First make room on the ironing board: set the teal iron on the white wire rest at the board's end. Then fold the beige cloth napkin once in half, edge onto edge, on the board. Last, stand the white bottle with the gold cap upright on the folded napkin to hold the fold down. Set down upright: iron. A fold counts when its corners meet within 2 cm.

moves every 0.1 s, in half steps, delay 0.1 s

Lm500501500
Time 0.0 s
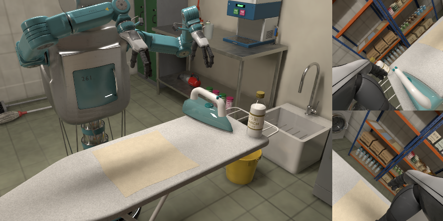C527 R475586501500600500556500417096t515488623i521606624m504606625e397551489 L538604577500600500444500583096t515512623i521394624m504394625e521606649

L500502497500496500500t500494501i500506501m500506500
L502504493500490500500t500489501i500511501m500512500
L504506489499480498500t500488501i500512501m500512500
L506508485499470498500t500487500i500512500m500512500
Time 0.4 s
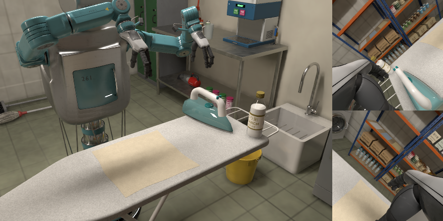C527 R475586501500600500556500417096t515488623i521606624m504606625e397551489 L538605576500600500440500580085t515504624i521404626m504403625e521606649

L507508481500466497500i500507500m500507500
L507510481500464497500t500491500i500505500
L506510479500462497500t500498500i500501500m500502500
L507510478499462498500t500496500i500502500
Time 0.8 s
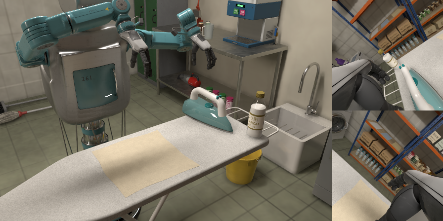C527 R475586501500600500556500417096t515488623i521606624m504606625e397551489 L540607573502600500422501563065t515492624i521413626m504411625e522599649

L507510478499462498500t501484499i500510500m500506500
L507512478497462497500t500499500i500502500m500503500
L506510479499462496500t500495500i500504500m500504500
L506510479500462497500t499508500i500497500m499500500
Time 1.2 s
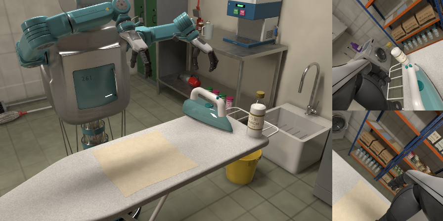C527 R475586501500600500556500417096t515488623i521606624m504606625e397551489 L541609568504600501408503539053t516485624i521418626m504416625e524582649

L507510478499462498500m500499500
L507510478497462497500m500499500
L507510478497462497500t500502500
L507510478499462498500
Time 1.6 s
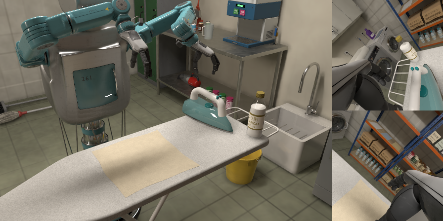C527 R475586501500600500556500417096t515488623i521606624m504606625e397551489 L543611564505600502401505512059t515490624i521416626m504415625e523559641

L506510479499462498500
L507510478499462498500
L507510478500462497500
L507510478500462497500
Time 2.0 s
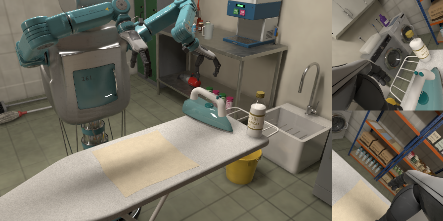C527 R475586501500600500556500417096t515488623i521606624m504606625e397551489 L544613559506600503401506484060t515491624i521416626m504415625e522549626

L507510478499462496500
L507512478497462497500
L506512479499464498500
L506510479500466497500
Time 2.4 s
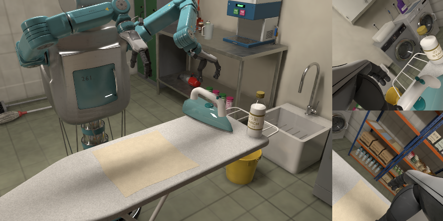C527 R475586501500600500556500417096t515488623i521606624m504606625e397551489 L546616555507600504410508457060t515491624i521416626m504415625e522545612

L506508485500472497500
L504506489499480498500
L502502493500488500500
hold
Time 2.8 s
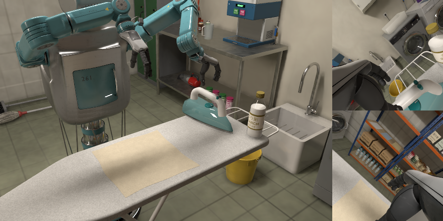C527 R475586501500600500556500417096t515488623i521606624m504606625e397551489 L547617552507600505419509441060t515491624i521416626m504415625e521544602

hold
hold
L501504502t500499500m500501500
L504518502t500497500i500501500
L504538502500498500500t501491500i500505500m500503500e515524496
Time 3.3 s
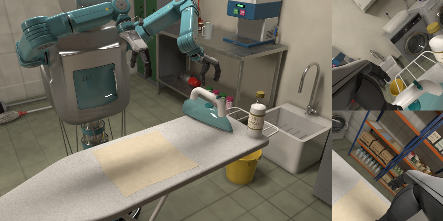C527 R475586501500600500556500417096t515488623i521606624m504606625e397551489 L547617552507600506420509441060t515491624i521416626m504416625e521545601

L505554503t500498500i500501500m500501500e524542498
L507562502t500492499i500505499m500504499e525546495
L507554502t500501500i500502500m500502500
L504542502t500496500i500503500m500502500
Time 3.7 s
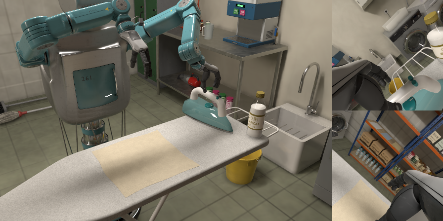C527 R475586502500600500556500417096t515488623i521606624m504606625e397551489 L548628552507600506420509440051t515485624i521419625m504418625e524552600

L503534503t500503500i500499500m500501500
L501530502t500502500m500501500
L501518502i500499500
hold
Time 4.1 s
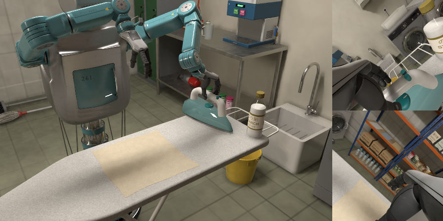C527 R475586501500600500556500417096t515488623i521606624m504606625e397551489 L549635552507600506420509440049t515485624i521421625m504420625e526555598

hold
L500500500t500497500i500503500m500502500
Lt500495500i500505500m500505500
Li500505500
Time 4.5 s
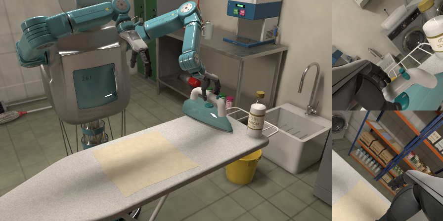C527 R475586501500600500556500417096t515488623i521606624m504606625e397551489 L549636552507600506420509440047t515484624i521422625m504422625e526556598

Lt500496500i500505500m500505500
Lt500496500i500505500m500505500
Li500505500m500505500
Lt500497500i500505500m500505500
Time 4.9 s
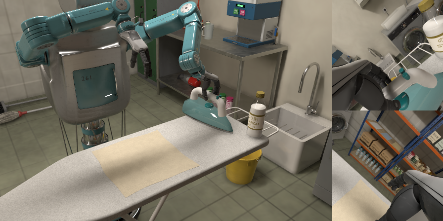C527 R475586501500600500556500417096t515488623i521606624m504606625e397551489 L549636552507600506420509440035t515479624i521428625m504428625e526556598

Lt500496500i500505500m500505500
Li500505500m500505500
Lt500496500i500505500m500505500
Lt500496500i500503500m500502500
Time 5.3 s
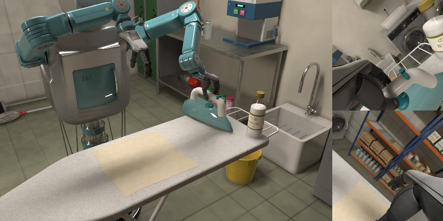C527 R475586501500600500556500417096t515488623i521606624m504606625e397551489 L549636553507600506420509440026t515475624i521434626m504434625e526556598

Lt500491498i500506498m500502499
Lt501480494i499513495m500506497
Lt502472490i499518493m500509496
hold
Li500519494m501510497
hold
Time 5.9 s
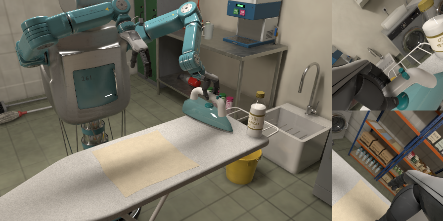C527 R475586501500600500556500417096t515488623i521606624m504606625e397551489 L549637553507600506420509440022t515473624i521436625m504435625e526556598

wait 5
L500498497
hold
hold
L500478497
L502456499t503473490i498518493
L511430507
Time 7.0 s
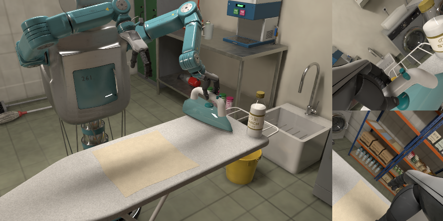C527 R476587501500600500556500417096t515488623i521606624m504606625e397551489 L549635552507600506420509440022t515473624i522436626m505435625e526555598

L521414519
L548434541
L573468559
L587490565
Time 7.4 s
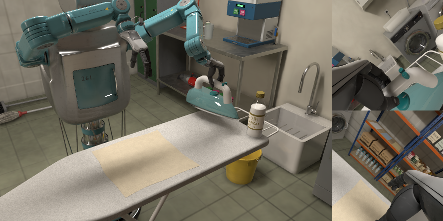C527 R475586501500600500556500417096t515488623i521606624m504606625e397551489 L556622558506600505420508440022t516473624i521436626m505436626e525551606

L593492560
L594492543
L600490525499504498500
L607490499499506498500
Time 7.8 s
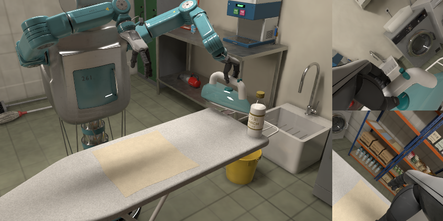C527 R476586502500600500556500417096t515488623i521606624m504606625e397551489 L576623569506600506420508440022t516473624i521436626m505436625e527555617

L603492479500506497500
L585502467500506497500
L564512470499506496500
L534522482
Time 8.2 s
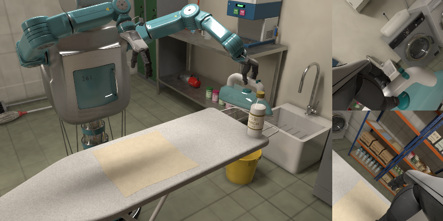C527 R476586501500600500556500417096t515488623i521606624m504606625e397551489 L596624566506600506418508443022t516473624i521436625m505436625e529559608

L511526491
L499516496499502498500
hold
hold
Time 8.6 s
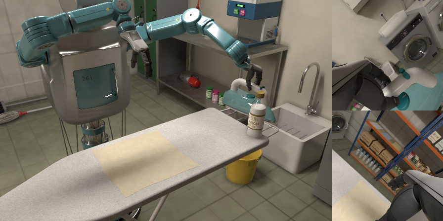C527 R476586501500600500556500417096t515488623i521606624m504606625e397551489 L599630565507600505417509444022t516473624i521436625m505436625e530563603

hold
hold
hold
hold
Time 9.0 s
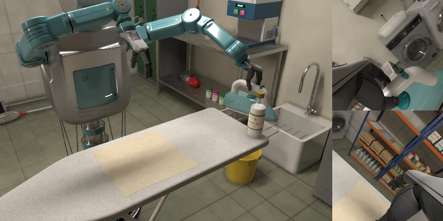C527 R476586501500600500556500417096t515488623i521606624m504606625e397551489 L599630564507600505417509445022t516473624i521436625m505436626e530563603

L496490501
L494490500
hold
L497490500
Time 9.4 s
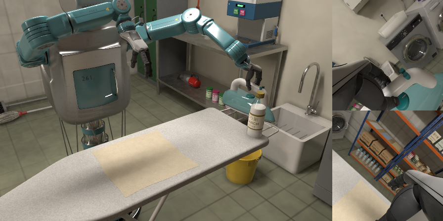C527 R476586501500600500556500417096t515488623i521606624m504606625e397551489 L599630565507600505417509444022t516473624i521436625m505436625e530563603

hold
hold
L498504501
L498516501500502500500
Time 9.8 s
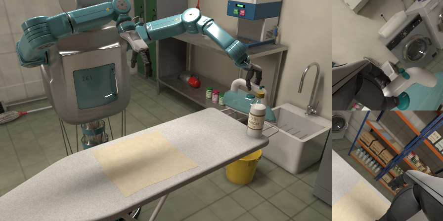C527 R476586501500600500556500417096t515488623i521606624m504606625e397551489 L599630565507600505417509445022t516473624i521436625m505436625e530563603

L498522501500504500500
L497518500
L497514500
L497510500
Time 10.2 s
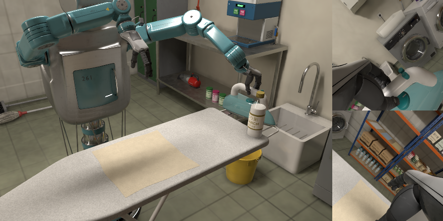C527 R476586501500600500556500417096t515488623i521606624m504606625e397551489 L599636565507600505416509446022t516473624i521436625m505436625e530565603

L497508500
L497508500
L497508500
L500506500
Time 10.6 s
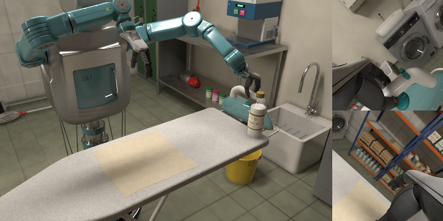C527 R476586501500600500556500417096t515488623i521606624m504606625e397551489 L599640565507600505416509446022t516473624i521436625m505436625e531567602

L498500501
L498498501t501472490
hold
hold
hold
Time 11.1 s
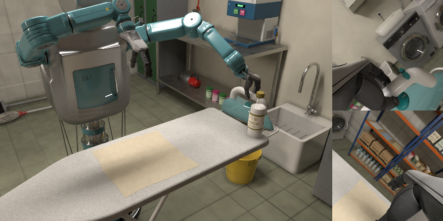C527 R475586501500600500556500417096t515488623i521606624m504606625e397551489 L599641565508600505416509446022t516473624i521437625m505436625e531568602

L498504501t500486496i500509497m500504498
Lt500501500i500501500m500501500
Li500499500m500499500
Lt500501500i500499500m500498500
Lt500501500i500498500m500498500
Lt500503500i500497500m500497500
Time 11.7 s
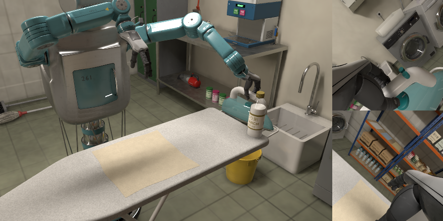C527 R475586501500600500556500417096t515488623i521606624m504606625e397551489 L599642565507600505416509446026t516475624i521435626m505435625e531568602

Lt500507500i500491500m500492500
Lt499511500i500487500m500487500
Lt499512500i500486500m500486500
hold
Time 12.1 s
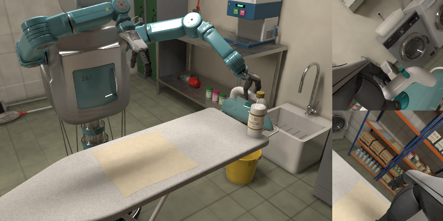C527 R475586501500600500556500417096t515488623i521606624m504606625e397551489 L599642565507600505416509446045t516484624i521424626m505424625e531568602

Lt500504500
hold
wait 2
L500490500
L499472498
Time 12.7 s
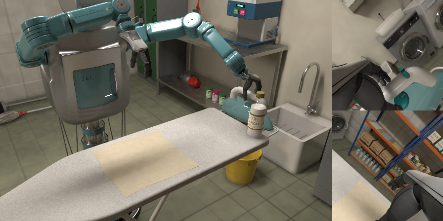C527 R475586501500600500556500417096t515488623i521606624m504606625e397551489 L598642565507600505416509446058t515490624i521417626m505417625e531568602

L496456498
L496444498
L497436500
L499428498
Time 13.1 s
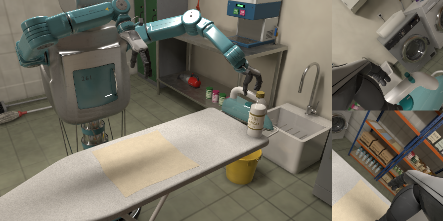C527 R475586501500600500556500417096t515488623i521606624m504606625e397551489 L598633564508600505416509446058t515490624i521417626m505417625e530564603

L499432498
L499444498
L500464500
L500484500
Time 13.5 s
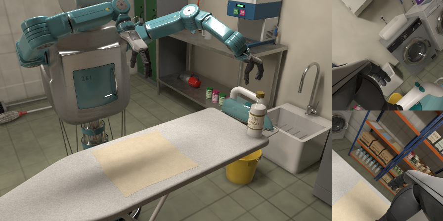C527 R475586501500600500556500417096t515488623i521606624m504606625e397551489 L598620564508600505416509446058t515490624i521417626m505417625e528559605

L500496500
hold
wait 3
L502502499
L503502500
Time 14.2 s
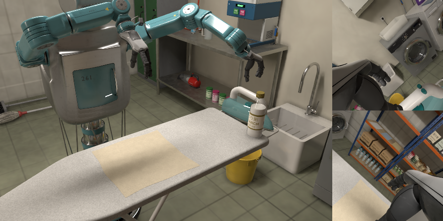C527 R475586501500600500556500417096t515488623i521606624m504606625e397551489 L598618564507600505416509446058t515490624i521417626m505417625e528558605

L503502500
hold
hold
hold
R500496500 L500496500
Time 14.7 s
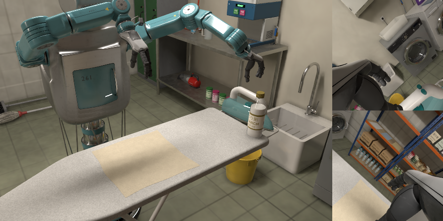C527 R475586501500600500556500417096t515488623i521606624m504606625e397551489 L598618564507600505416509446058t515490624i521417626m505417625e528558605

R500484503e507508496 L498484501e498488504
R500468503e512506498 L498466501e496472501
R498454501e511496501 L498454501e493458498
R498446501e510486505 L498446501e490452495
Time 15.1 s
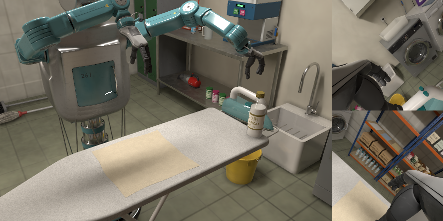C527 R475582502500600500556500417096t515488623i521606624m504606625e398552489 L598613564507600505416509446058t515490624i521417626m505417625e528556605

R500444500e509478508 L500444500e490450495
R500450500e506476508 L500450500e490452495
R500454500e504476507 L500454500e493454495
R500454500e506474508 L502452499e493456495
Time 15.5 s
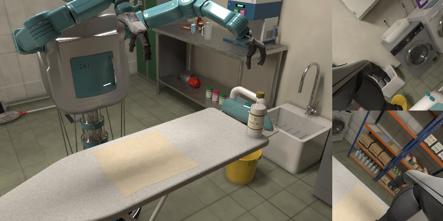C527 R475570502500600500556500417096t515488623i521606624m504606625e400548490 L598602565507600505416509446058t515490624i521417626m505417625e526546604

R502454499e506476508 L502454499e493456495
R502454499e508478509 L500454500e493456495
R502460499e509484508 L500462500e495460494
R502474499e508492506 L502472499e498466494
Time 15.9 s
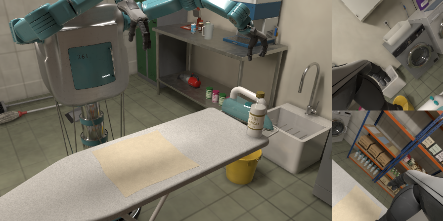C527 R475560502500600500556500417096t515488623i521606624m504606625e401543492 L598592565507600505416509446058t515490624i521417626m505417625e525536603

R502490499e510508505 Le499482493
Re507514502
hold
hold
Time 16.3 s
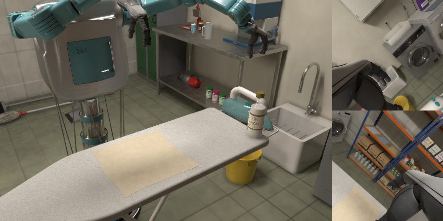C527 R475558501500600500556500417096t515488623i521606624m504606625e403543493 L598590564507600505416509446058t515490624i521417626m505417625e524532602

hold
R493510501499500498500t500502501i500498501m500498500 L490504503500508500500t500501500i500498500m499498500
R489524499499498498500t500505501i500495501m500495500 L480512504500516500500t500507500i500493500m499492500
R480540498496498498500t500504501m500495500 L467520507499524498500t500512500i500487500m500487500
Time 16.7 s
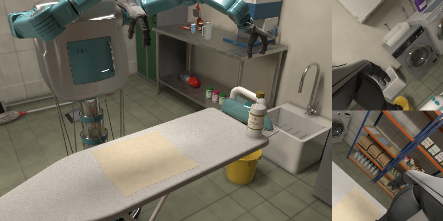C527 R475560501500600500556499417096t515489623i521604625m504605625e403544493 L597591565508600505414509449059t515490624i521416626m504416625e524531603

R475548498495498497500t500506501i500494500m500495500 L457524511500532497500t500516500i500484500m500484500
R471558496496498495500t500503500i500498500m500499500 L449528514500536497500
R469564495496496495500t500510501i500495501m500497500 L446530514499538498500
R466568494495496497500t500501500i500499500e429446463 L447530511499538498500
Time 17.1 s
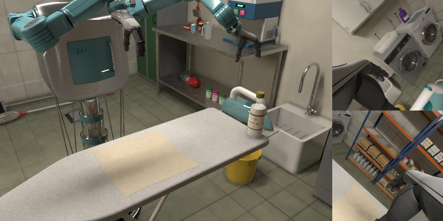C527 R470571501503600496558495419089t515496625i521598625m504600625e398552488 L588596567511599503405511470093t515507625i521398626m504399625e525529617

R465570496495496497500t500506501i500495501m500497500e429436466 L447530511499540498500
R459570492497498497500t500497499i500501499e448486476 L446530514500540500500
R465574499497496497500 L446532514500538500500
R466570494496498495500 L449532511500538497500
